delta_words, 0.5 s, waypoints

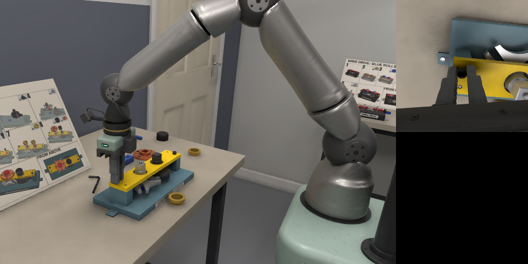R -173 412 791, 0 100 1, 28 -1 96, 12. Camera 1360, 3 33 94, 100 -8 0

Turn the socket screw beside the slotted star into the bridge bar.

R cw 34 close 1
